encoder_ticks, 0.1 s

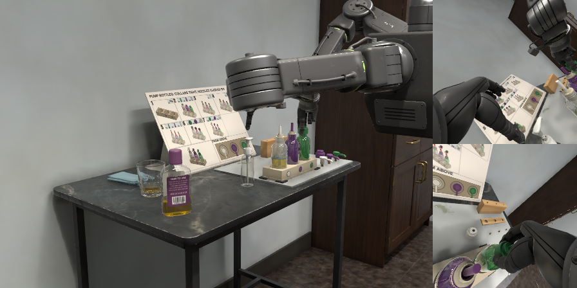R joints 122 16 -134 121 83 -79 153, 442 -126 138, 0 1 -100, 56 -83 0, 20, tips 17 24 104, 20 56 105, 5 57 105, -8 36 47, -18 35 42. L joints 80 76 -95 134 6 -17 76, 476 137 220, 47 -43 -77, -57 51 -64, 80, tips 13 7 104, 18 -86 105, 3 -85 106, -11 -86 103, -24 -86 87. Torso joints 652. Base. Camera -310 1153 397, 65 -73 -20, -75 -66 -1
3438,2229,528,3423,2998,1148,3790,20,17,24,104,20,56,105,5,57,105,-8,36,47,-18,35,42,2960,2913,973,3573,2114,1850,2912,80,13,7,104,18,-86,105,3,-85,106,-11,-86,103,-24,-86,87,652,0,0,2048

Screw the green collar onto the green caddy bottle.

3442,2213,521,3409,3028,1147,3814,6,16,31,103,19,53,104,4,51,103,-9,35,47,-18,35,42,2957,2913,975,3574,2110,1851,2915,80,13,7,105,18,-86,105,4,-86,106,-11,-86,102,-23,-86,87,653,0,0,2048
